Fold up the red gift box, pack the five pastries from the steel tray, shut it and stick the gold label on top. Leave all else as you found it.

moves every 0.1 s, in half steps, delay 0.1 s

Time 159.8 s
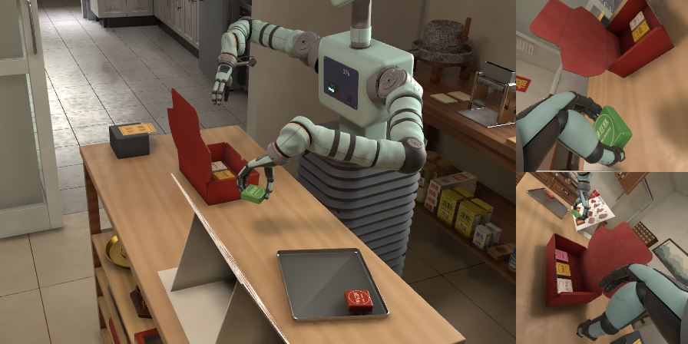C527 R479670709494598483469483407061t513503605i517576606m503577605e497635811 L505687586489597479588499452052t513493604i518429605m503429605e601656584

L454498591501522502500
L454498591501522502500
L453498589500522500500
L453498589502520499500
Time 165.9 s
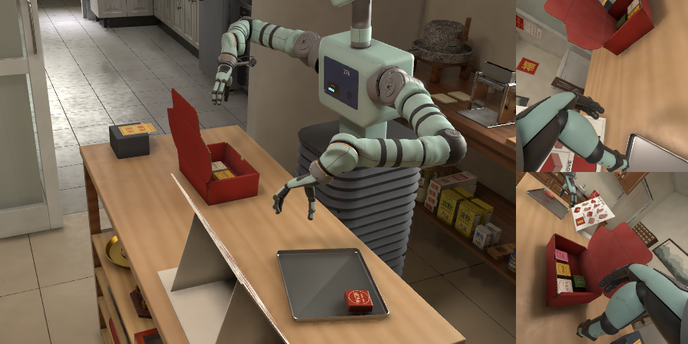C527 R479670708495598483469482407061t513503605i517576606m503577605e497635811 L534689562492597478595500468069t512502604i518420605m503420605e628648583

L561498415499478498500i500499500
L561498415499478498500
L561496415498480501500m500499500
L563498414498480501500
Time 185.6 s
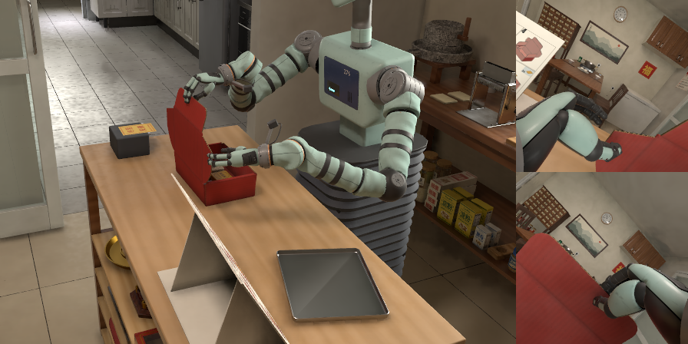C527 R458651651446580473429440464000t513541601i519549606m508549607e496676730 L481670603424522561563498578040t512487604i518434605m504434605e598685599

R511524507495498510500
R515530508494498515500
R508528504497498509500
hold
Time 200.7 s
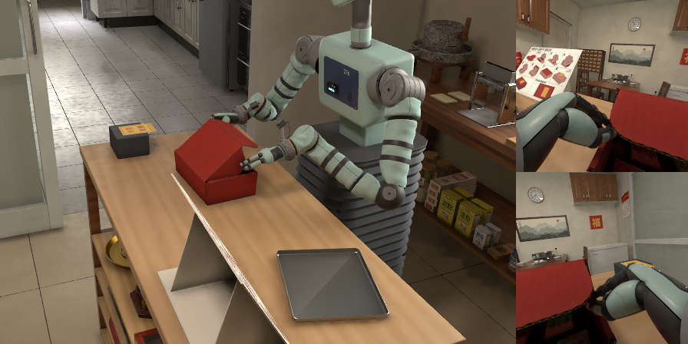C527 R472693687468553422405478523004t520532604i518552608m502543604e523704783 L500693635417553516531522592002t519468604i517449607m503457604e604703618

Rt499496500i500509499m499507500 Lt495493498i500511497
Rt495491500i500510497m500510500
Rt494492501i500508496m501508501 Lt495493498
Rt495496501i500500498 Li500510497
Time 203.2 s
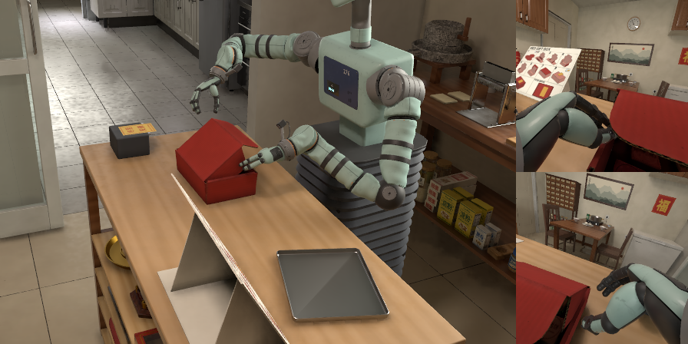C527 R467674695513587453407494464046t512510605i518568606m503569606e490648800 L500693635417553516532522592003t518469605i518450607m503456604e605703617

R532490424528488497500t500498500i500502500m500502500
R539496414528488497500t500493500i500507500m500507500
R542498409529488499500t500497500i500503500m500503500
R544498408529488499500t500493500i500507500m500507500
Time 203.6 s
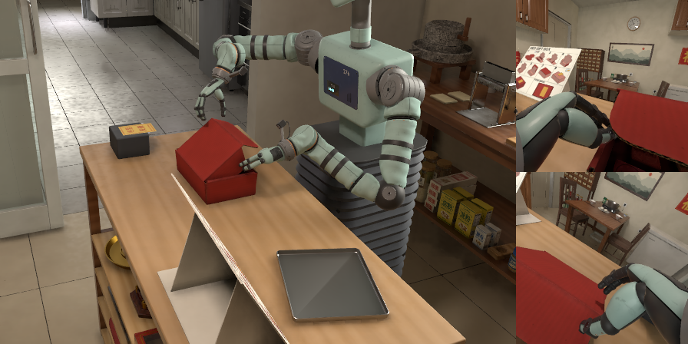C527 R474673679518595476411506454056t512505605i518574606m503574606e480645777 L500693635417553516532522592003t518469605i518450607m503456604e605703617

R540498416525488498500t501489500i500511500m500511500
R526498450515494499500t501489499i500510499
R510498486504498501500t500493499i500506499m500507499
hold
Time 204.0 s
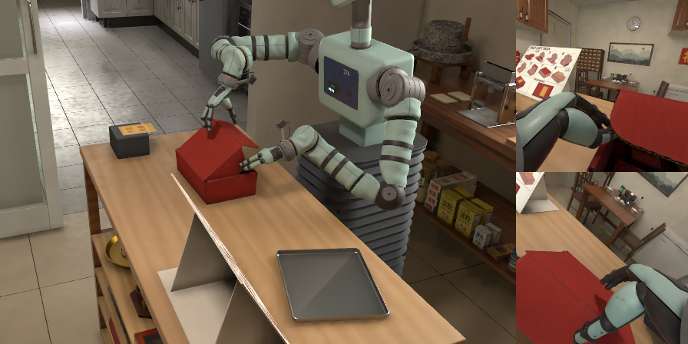C527 R481674664520598493414514450078t513494604i518585605m503584606e478639753 L500693635417553517532521592003t518469605i518450607m503456604e605703618

Rt500499500
hold
hold
R507512502500502500500
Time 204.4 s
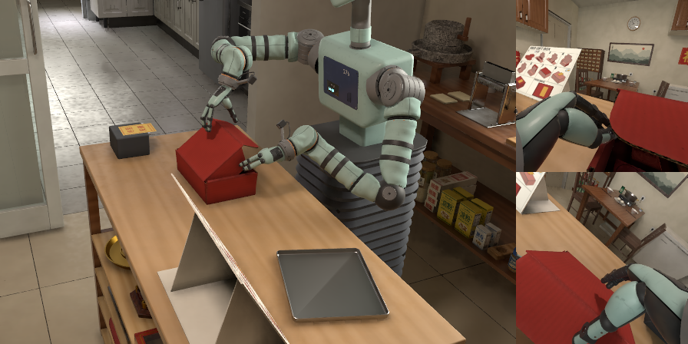C527 R481674665520598492415514450081t513492604i518586605m503586605e478639753 L500693635417553517532521592003t518469605i518450607m503456604e605703617

R512524505i500501500
R515528506498502501500t500499500
R514526504
R509516503501502502500
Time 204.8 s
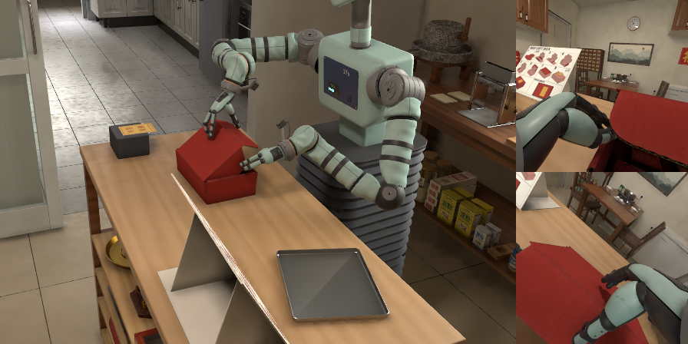C527 R483679665520598491414513451081t513492604i518587605m503586605e478642753 L500693635417553517532521592003t518469605i518450607m503456604e605703617

hold
R503498501500500500500
hold
Lt497495498i500507498
Rm500500501 Lt499498499i500502499
Lt500501500i500499500
Lt500501500i500499500m500498500
Lt500502500i500498500m500497500
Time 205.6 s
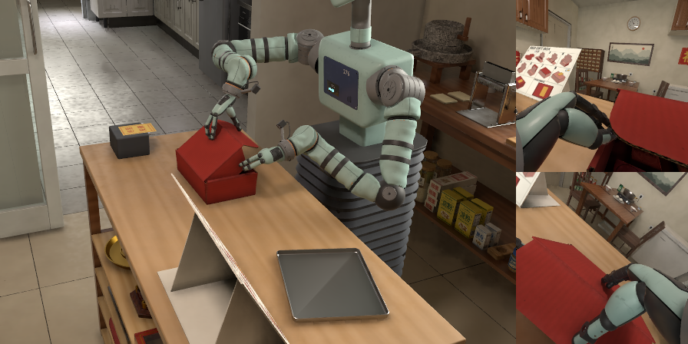C527 R483681666519598491413513452081t513492604i518587605m503587606e478643753 L500693635417553517532521592006t519470605i518449607m503456604e605703617

Lt499503500i500498500m500496500
Rm500499500 Lt498506500i500493499m500494500
Lt497505500m500493501
Lt496503500i500497499
Lt496501500i500501499
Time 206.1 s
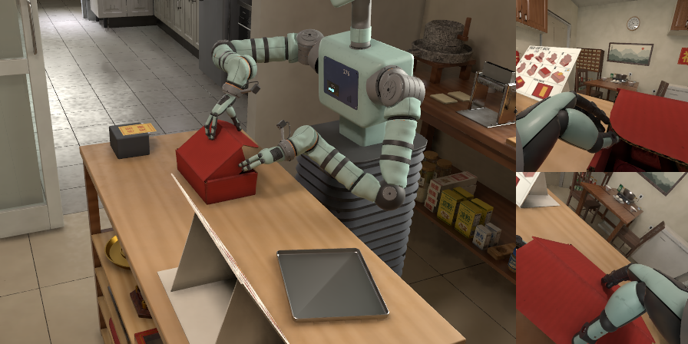C527 R483681666519598491413513452081t513492604i518587605m504587605e478643753 L500693635417553517532521592016t517475605i518443606m503449604e605703617

Rm500499500 L504496501500502500500m500498501
L514494498500514500500
R503498501499500503500t500502501i500498501m500497500 L525492494500524500500t499502500i500499500m500497500
R503504501494500513500t500506501m500499500 L532488481500530500500m500497500e549442425
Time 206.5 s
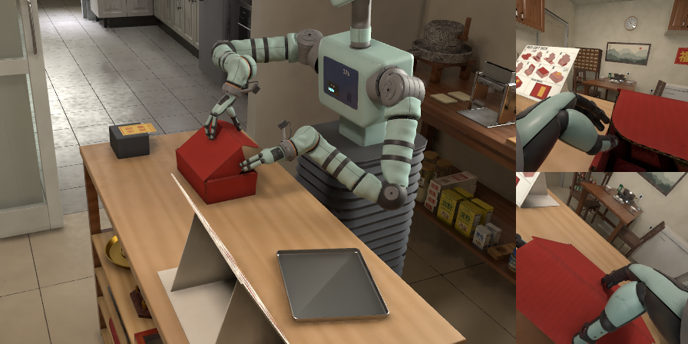C527 R483681666519598491413513452081t513492604i518587605m504587605e478643753 L501693635418553521537521591019t513476605i518444605m503446606e607701614

R503510503488500523500t500509502i500496501m500498500 L535486465500530500500e557422416
R505514503485500526500 L537480452500526500500t500503500i500498500m500497500e561412423
R503516503483500526500m500498500 L539472445500522500500e562406433
R501516504484500528500i500498501m500497501 L540460443e559408449
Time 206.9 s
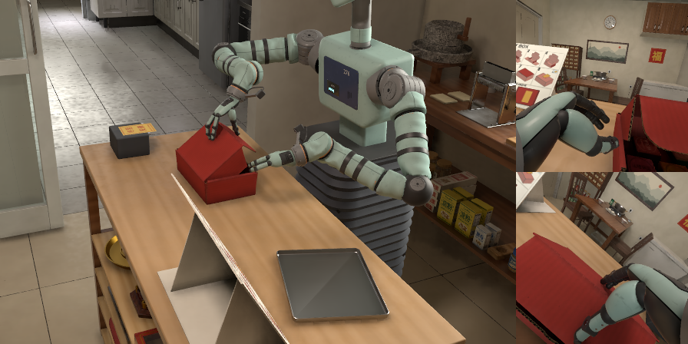C527 R483683665505599484413497451075t512497605i518584606m504585605e479647755 L508690629424553537555522581023t513479605i518443605m503443606e619686598

R501516502484500528500m500499500 L537454446500504500500e551418464
R501514502481498527500t500503500 L523468467e530450482
R501516502481498527500 Le509486495
R499516503481498527500
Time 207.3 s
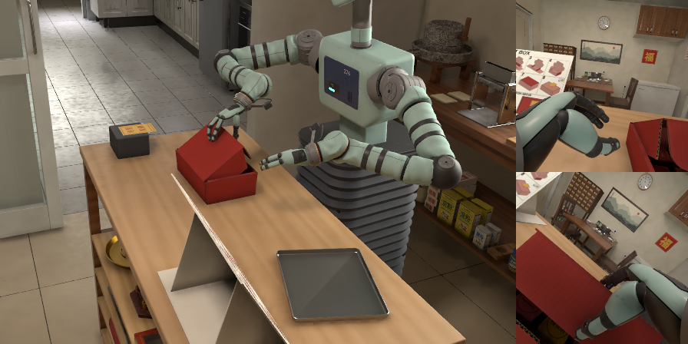C527 R483686665485595471416473452071t513499606i518582606m504584605e480654758 L516683618426553542560521577027t513480605i518441605m503441605e630669590

R499514503483498526500t500503500i500499500m500499500
R501508502488498516500
Ri500498500
Rt499503500m500499500
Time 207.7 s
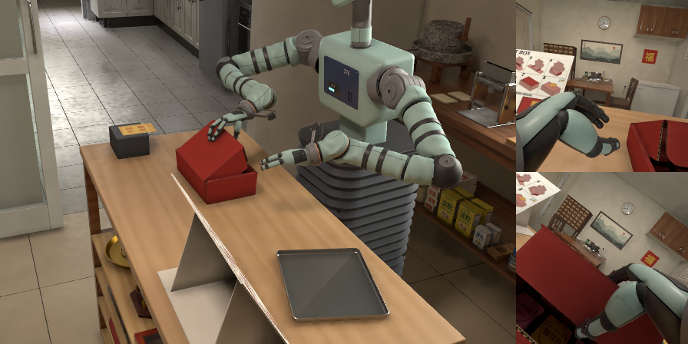C527 R482689665471587461423454455069t513501606i518582606m504583605e482661761 L516683618426553542559521577027t513481605i518441605m503441605e630669590

Ri500497500m500498500
hold
Rt500503500
Rt500504500i500497500 L503498501
Rm500498500
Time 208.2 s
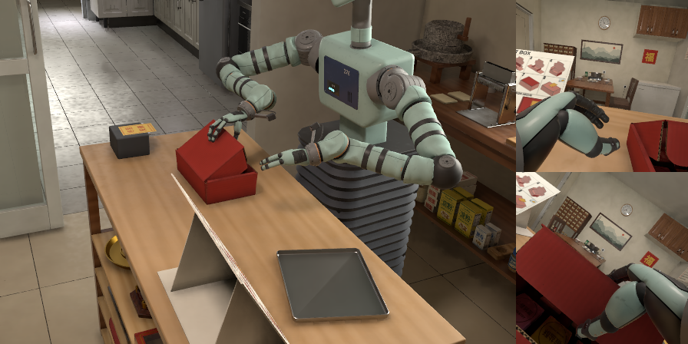C527 R482689665470587460423454455068t513501605i518581606m504582605e482661761 L516683618426553542559521578027t513481605i518441605m503441605e630669590

Rt500504500i500496500
Rt500505500m500497500
Ri500496501
Ri500495501m500497500
R503504503496500508500t500505500
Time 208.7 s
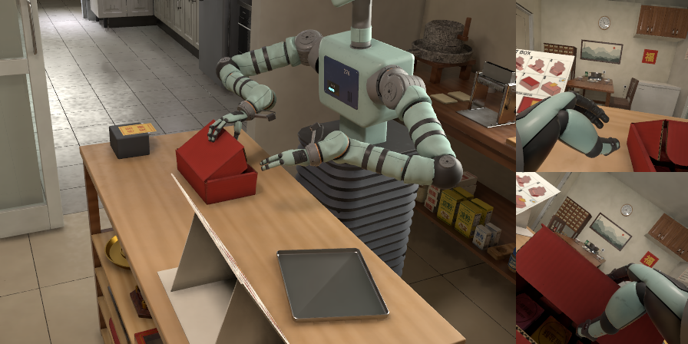C527 R482689665470587460423454455067t513502605i518581605m504582605e482661761 L516683618426553542559521578027t513481605i518441605m503441605e630669590

R506514506487500519500
R509518510488498516500
R511518509498498501500
R508514506504500492500t500505500i500495500m500496500
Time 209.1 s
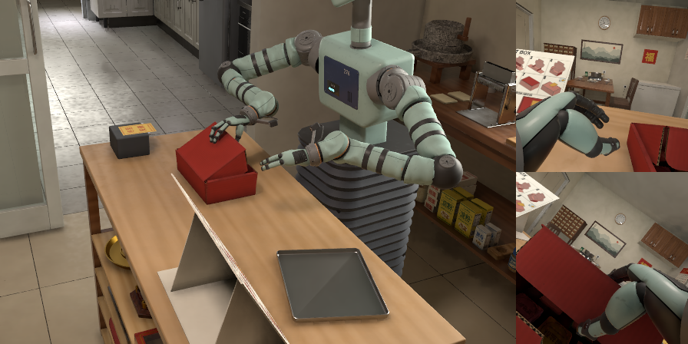C527 R483691665463581455428444458065t513503605i518580606m504581605e483665762 L516683617426553542559521578027t513481605i518441605m503441605e630669590

R506506504
hold
R501498502t499504500
hold
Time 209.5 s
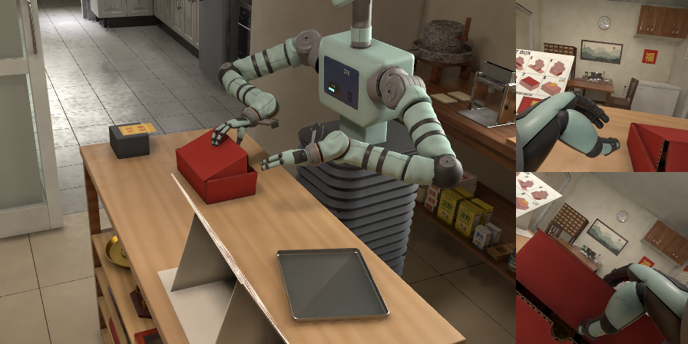C527 R484693666466583457427448457063t513504605i518579605m504581605e484666763 L516683617426553542559521578027t513481605i518441605m503441605e630669590

R503498501506500494500
R505498503515502480500e490482489
R508496504519502473500t500506500i499494500m500495500
R508496506520502470500
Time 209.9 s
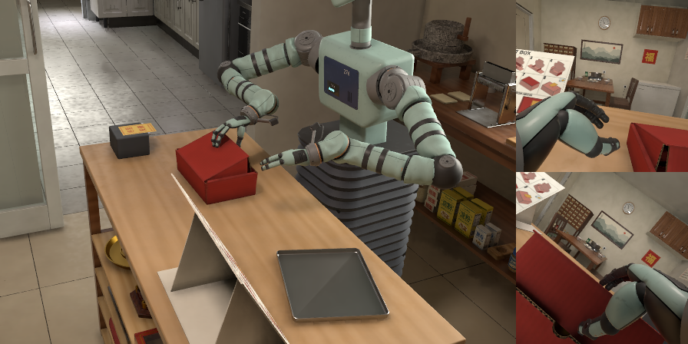C527 R485694666474589463422458454062t513505605i518578605m504580605e483664761 L516683618426553542559521578027t513481605i518441605m503441605e630669590

R508498506521502468500m500495500
R510500505521502468500t500505500i500496500m499494500
R513502506519502469500t500502500e493472485
R511504507519502469500t500497500i500501500m500496500
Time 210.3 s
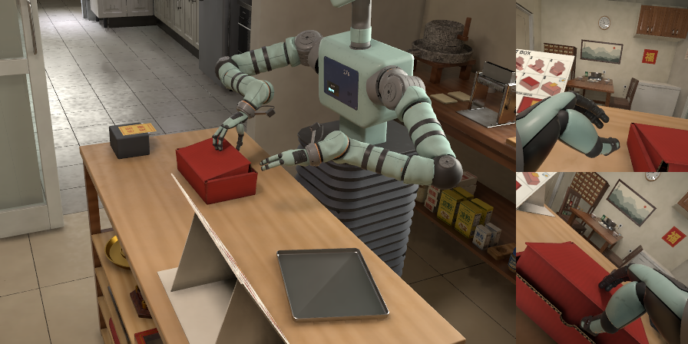C527 R487694668495597478414485451052t513511605i517573605m504579605e481660759 L516683618426553542559521578027t513481605i518441605m503441605e630669590

R511510507517502469500t500491500i500505500m500500501
R508518506515500470500t500487500i500508500m500504501
R506516504512500477500
Rm500502500
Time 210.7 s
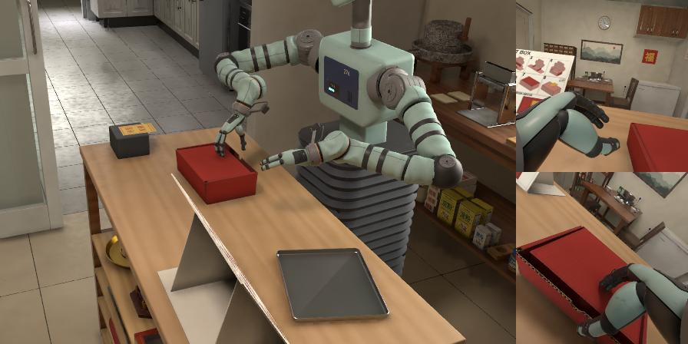C527 R490697669517598490413511451066t513501605i517579605m504580605e480656756 L516683618426553542559521578027t513481605i518441605m503441605e630669590

hold
R501506502501500497500i500501500
Rm499500501
hold
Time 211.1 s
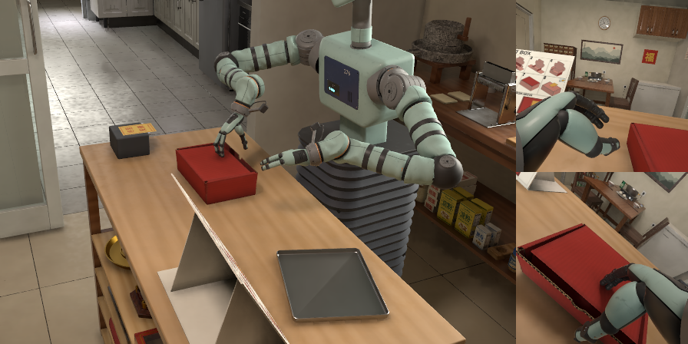C527 R490697669519598492413513452071t513498605i518581605m504582604e480655756 L516683618426553542559521578027t513481605i518441605m503441605e630669590

R502490506
R502462512m499500502
R497444535
R494450571m500499500
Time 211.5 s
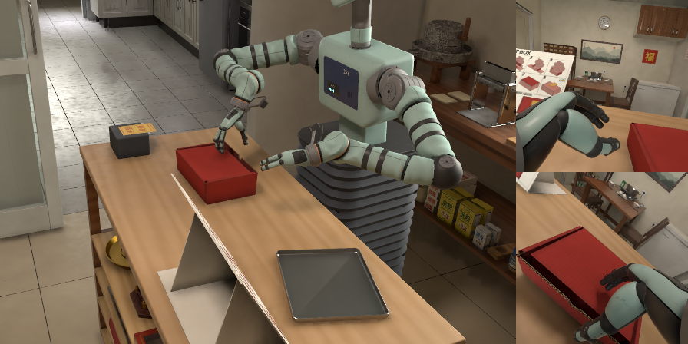C527 R490692671520598492413513452072t513498605i518581605m503582606e479653757 L516683617426553542559521578027t513481605i518441605m503441605e630669590

R491462595
R489466602
R489468602
R491470602
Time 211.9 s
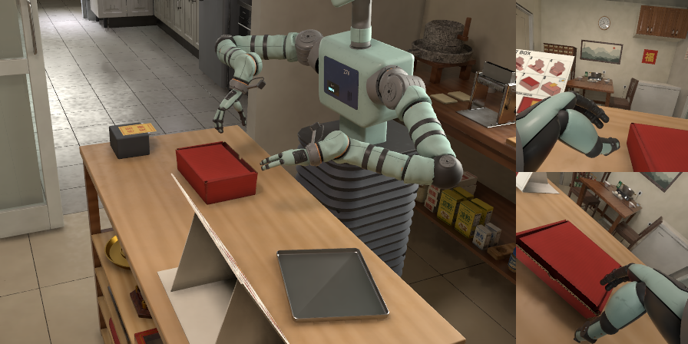C527 R488684691520598491413513452071t513498605i518581605m503581606e480644776 L516683618426553542559521577027t513481605i518441605m503441605e631669590

R494476578
R497488537
hold
R500498500
